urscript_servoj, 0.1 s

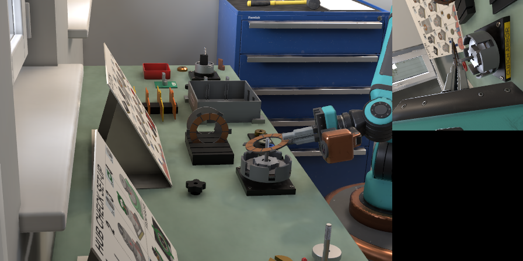R joints -71 1 126 -93 62 36, 443 519 120, 97 10 -24, -24 -2 -97, 3. Base. Camera 531 2014 676, 8 -94 -34, -99 -10 3
servoj([-1.2464, 0.0234, 2.2010, -1.6304, 1.0877, 0.6196])
rq_move(247)
set_base([0.000, 0.000, 0.0000])

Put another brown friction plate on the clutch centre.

servoj([-1.2460, 0.0423, 2.2211, -1.6490, 1.0896, 0.6628])
rq_move(254)
set_base([0.000, 0.000, 0.0002])
